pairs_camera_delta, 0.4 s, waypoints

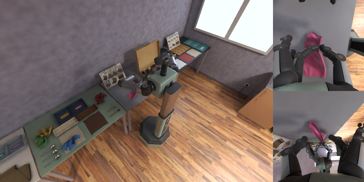R 135 -141 2088, -50 83 26, 67 56 -49, 60, tips 0 -41 145, 23 100 132, 0 37 146, -23 98 133. L 45 -71 2025, 24 39 89, 67 59 -44, 0, tips 0 11 145, 23 -78 145, 0 -6 144, -23 -77 145. Base. Camera 1618, -1 -65 -76

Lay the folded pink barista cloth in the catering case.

R: position x=-15 y=+9 z=-2 rotation rx=-4.5 ry=-4.1 rz=+3.5 grip=+2 thumb thumb_x=+0 thumb_y=+0 thumb_z=+0 index index_x=+0 index_y=+4 index_z=-3 middle middle_x=+0 middle_y=+2 middle_z=+0 ring ring_x=+0 ring_y=+6 ring_z=-6 | L: position x=-14 y=-15 z=-20 rotation rx=-1.5 ry=+1.7 rz=-1.6 thumb thumb_x=+0 thumb_y=-8 thumb_z=-3 index index_x=+0 index_y=+1 index_z=+0 middle middle_x=+0 middle_y=+9 middle_z=-4 ring ring_x=+0 ring_y=-1 ring_z=+0
